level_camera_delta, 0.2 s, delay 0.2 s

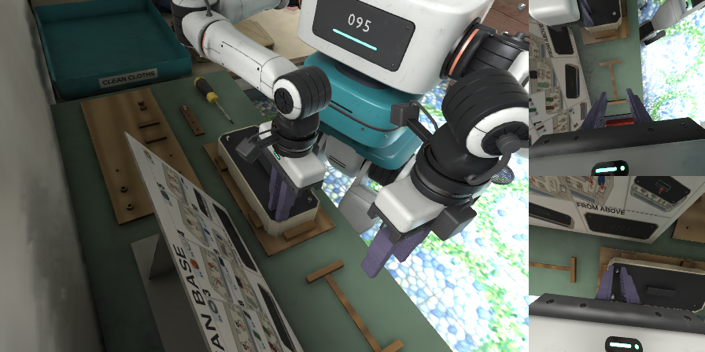R 74 523 392, 0 100 0, -47 0 88, 16. L 212 429 243, 0 100 0, 88 0 47, 45. Base. Camera 583, 7 74 67, 100 -9 0

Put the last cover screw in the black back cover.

R497482506
